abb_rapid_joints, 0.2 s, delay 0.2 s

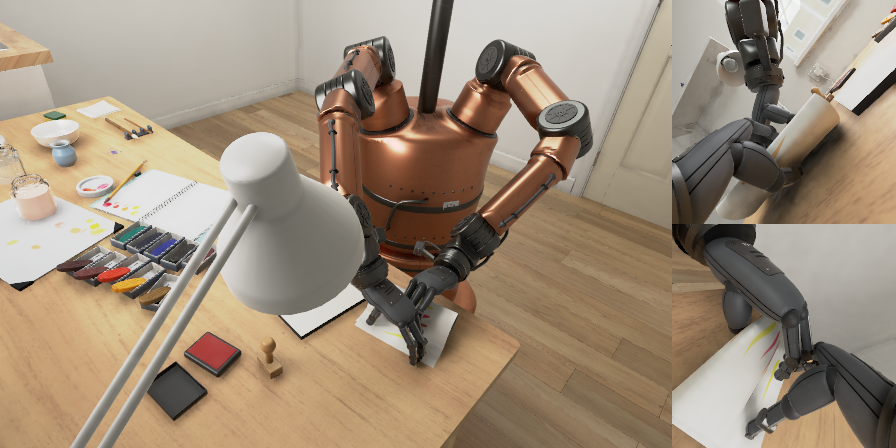R joints 13 76 10 36 7 47 -68, 694 -166 11, 1 2 -100, 67 74 2, 81, tips 13 -11 103, 18 89 104, 3 90 105, -11 90 102. L joints 10 89 40 68 -37 -23 -37, 669 -146 20, 50 -44 -75, -57 49 -66, 22, tips 13 -24 103, 17 -59 105, 3 -59 105, -11 -58 102. Torso joints 24. Camera 1192 -293 594, -81 3 -58, 2 100 3
T_ROB_R: MoveAbsJ [12.5,76.2,9.7,35.8,7.0,46.6,-68.1], vmax, fine, tool0;
T_ROB_R: g_MoveTo 80.6;
T_ROB_R: Set_thumb [12.8,-11.2,103.0];
T_ROB_R: Set_index [17.7,89.1,104.2];
T_ROB_R: Set_middle [3.3,89.5,105.0];
T_ROB_R: Set_ring [-10.5,89.9,102.2];
T_ROB_L: MoveAbsJ [9.9,88.9,39.6,68.4,-37.5,-23.1,-36.9], vmax, fine, tool0;
T_ROB_L: g_MoveTo 21.9;
T_ROB_L: Set_thumb [12.7,-24.1,103.2];
T_ROB_L: Set_index [17.5,-58.6,105.0];
T_ROB_L: Set_middle [3.5,-58.6,105.2];
T_ROB_L: Set_ring [-10.6,-58.5,102.2];
Set_torso [23.7];

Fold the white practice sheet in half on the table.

T_ROB_R: MoveAbsJ [12.8,77.2,9.9,34.8,7.0,46.9,-68.6], vmax, fine, tool0;
T_ROB_R: Set_thumb [11.9,-8.9,103.7];
T_ROB_R: Set_index [17.8,89.0,104.3];
T_ROB_R: Set_middle [2.3,91.4,106.0];
T_ROB_L: MoveAbsJ [10.6,83.1,35.4,79.4,-28.9,-30.5,-41.1], vmax, fine, tool0;
T_ROB_L: g_MoveTo 31.8;
T_ROB_L: Set_thumb [12.7,-14.0,104.6];
T_ROB_L: Set_index [17.4,-58.7,105.0];
T_ROB_L: Set_middle [3.3,-59.2,105.4];
T_ROB_L: Set_ring [-10.6,-58.9,102.2];
